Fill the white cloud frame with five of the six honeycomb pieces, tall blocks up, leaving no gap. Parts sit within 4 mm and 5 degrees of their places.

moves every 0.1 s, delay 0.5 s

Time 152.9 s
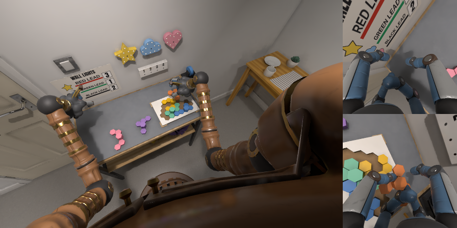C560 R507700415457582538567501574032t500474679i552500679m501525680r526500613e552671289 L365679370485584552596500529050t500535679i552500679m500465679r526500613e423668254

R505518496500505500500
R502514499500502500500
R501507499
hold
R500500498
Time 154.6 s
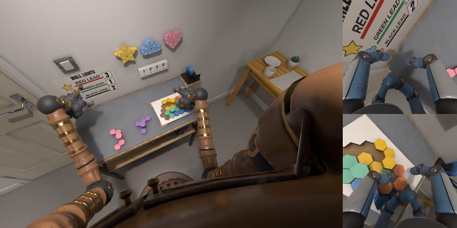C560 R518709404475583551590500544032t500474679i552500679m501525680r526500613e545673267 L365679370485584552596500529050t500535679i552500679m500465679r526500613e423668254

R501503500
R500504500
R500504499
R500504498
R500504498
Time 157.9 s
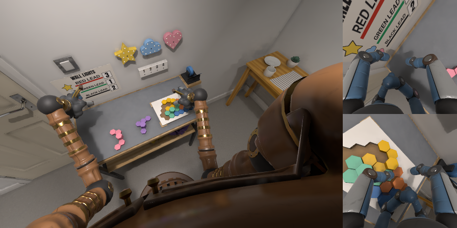C559 R516706403473583549588501547050t500465679i552500679m500535679r526500613e545673267 L365679370485584552596500529050t500535679i552500679m500465679r526500613e423668255

R476497485500481500500
R476498486499481501500
R476498486499481501500
R476498485500481500500
R476499485500482500500
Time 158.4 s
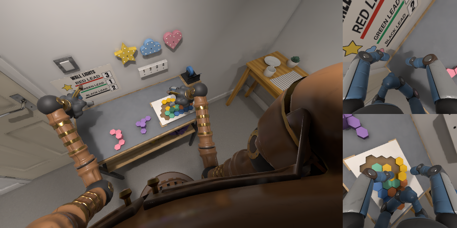C559 R503697395459583538569500573050t500465679i552500679m500535679r526500613e546673270 L365679370485584552596500529050t500535679i552500679m500465679r526500613e423668255

R476499485500482500500
R476499485500481501500
R477498485499482501500
R477498485499482500500
R476499485500481500500
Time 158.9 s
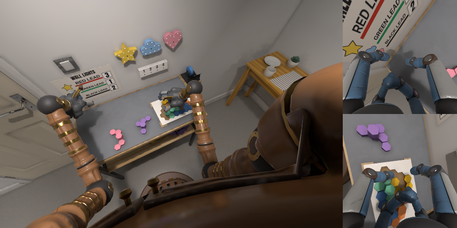C559 R490697386449583522539500592050t500465679i552500679m500535679r526500613e547673274 L365679370485584552596500529050t500535679i552500679m500465679r526500613e424668254

R476500485500481500500
R476500484500482500500
R476499484500482501500e502496522
R475499484500482501500
R475500485500482500500
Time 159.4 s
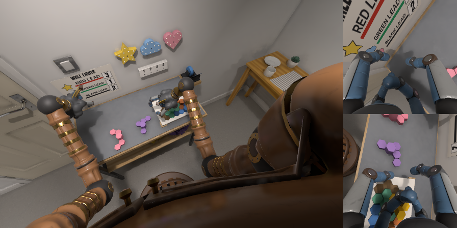C559 R476696378445583503505500600050t500465679i552500679m500535679r526500613e547672282 L365679370485584552596500529050t500535679i552500679m500465679r526500613e424668254

R474500485499482500500
R475500486499482500500
R475499486500482501500
R475498486500482501500
R474498485500482501500
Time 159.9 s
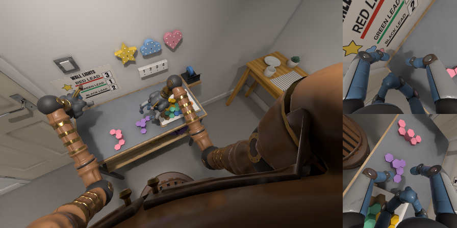C559 R462697369447583484471500596050t500465679i552500679m500535679r526500613e547671292 L365679370485584552596500529050t500535679i552500679m500465679r526500613e424668254

R474499484500481500500
R475499484500482500500
R475499485500482501500
R475499485500482501500
R475499484500482501500
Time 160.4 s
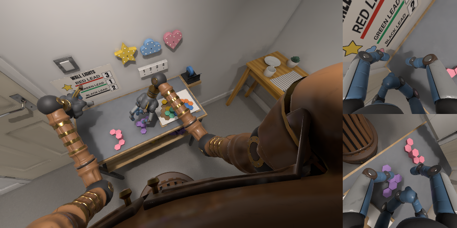C560 R448697360456583466439500580050t500465679i552500679m500535679r526500613e545667306 L365679370485584552596500529050t500535679i552500679m500465679r526500613e424668254

R475499483500482501500
R474500483500482501500
R474502482500482501500
R474504482500483500500
R475507484501483500500
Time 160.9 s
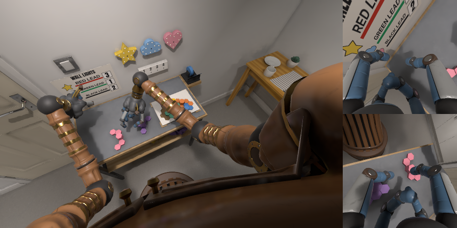C560 R435697351471583453415501553050t500465679i552500679m500535679r526500613e537660320 L365679370485584552596500529050t500535679i552500679m500465679r526500613e424668254

R477512485501484501500
R484517489500489501500
R491519494500493501500
R497513497
hold
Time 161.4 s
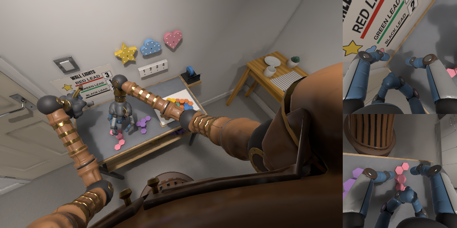C560 R421698342489583445402501521050t500465679i552500679m500535679r526500613e522650331 L365679370485584552596500529050t500535679i552500679m500465679r526500613e424668254

R502500500
hold
hold
hold
hold
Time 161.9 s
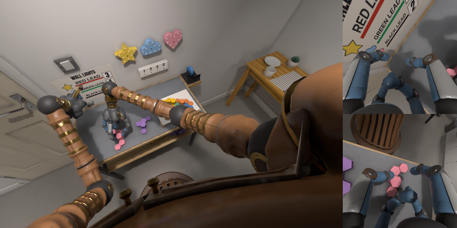C560 R414707338497583444400500505050t500465679i552500679m500535679r526500613e511644333 L365679370485584552596500529050t500535679i552500679m500465679r526500613e424668254

hold
R502499500
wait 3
R502503500
R502508500
R502515499e498498502
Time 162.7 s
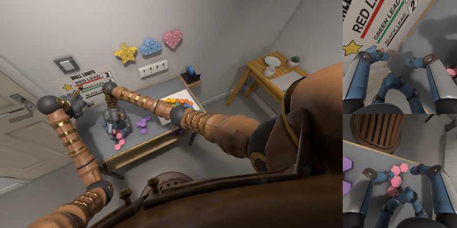C560 R414707338497583444400500505050t500465679i552500679m500535679r526500613e511644333 L365679370485584552596500529050t500535679i552500679m500465679r526500613e424668254

R502518499
R502515500
R501510500
R501504499
hold
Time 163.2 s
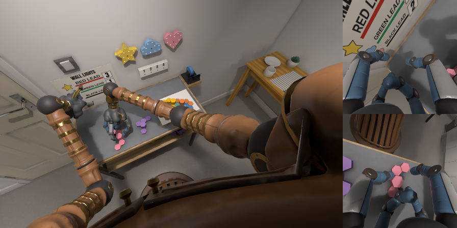C560 R415709339497583444400500506050t500465679i552500679m500535679r526500613e511644333 L365679370485584552596500529050t500535679i552500679m500465679r526500613e424668254

hold
hold
Rt500510500m500494501
hold
Rm500493500
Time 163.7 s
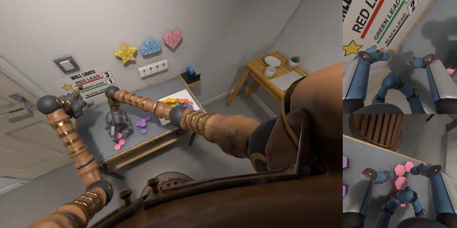C560 R415716338497583444400500505050t500465679i552500679m500535679r526500613e510644332 L365679370485584552596500529050t500535679i552500679m500465679r526500613e424668254

Rm500493499
hold
Rt500502500m500492497
Rt500503500m499490496
Rt500505499m499488494
Rt500506498m499488494
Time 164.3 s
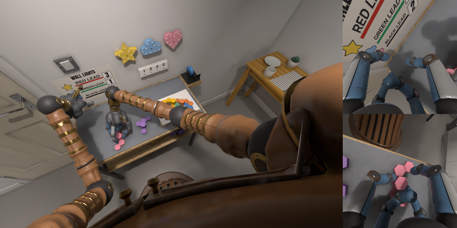C560 R415716338497583444400500506036t500474679i552500679m500530680r526500613e510644332 L365679370485584552596500529050t500535679i552500679m500465679r526500613e424668254

Rt500508496m500488494
Rt500509494m501488494
hold
hold
hold
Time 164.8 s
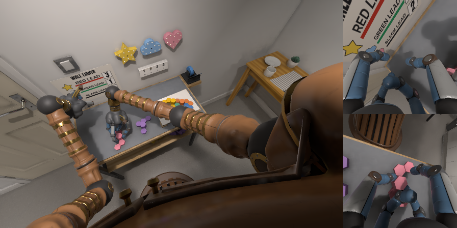C560 R415715338497583444400500505032t500474680i552500679m499525679r526500613e510644332 L365679370485584552596500529050t500535679i552500679m500465679r526500613e424668254

R501497500
R501491500
R501486500
R501481500
R501478499
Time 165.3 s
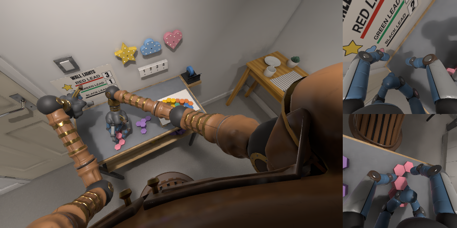C560 R415716338497583444400500505032t500474679i552500679m500525679r526500613e510644332 L365679370485584552596500529050t500535679i552500679m500465679r526500613e424668254

R501479500
R502482500
R501487500
R501493499
hold
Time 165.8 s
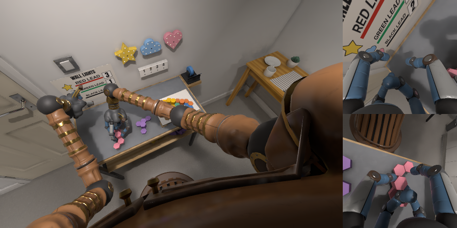C560 R415709339497583444400500506032t500474679i552500679m500525679r526500613e511644333 L365679370485584552596500529050t500535679i552500679m500465679r526500613e424668254

R502498499
hold
R501499499
hold
hold
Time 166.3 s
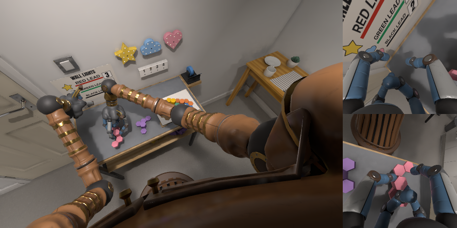C560 R415702339497583444400500506032t500474679i552500679m500525679r526500613e512643334 L365679370485584552596500529050t500535679i552500679m500465679r526500613e424668254

R503493500500503500500
R505488502500506500500
R509488504500509500500
R513491505500513500500
R514495506500517500500
R515498507500518500500
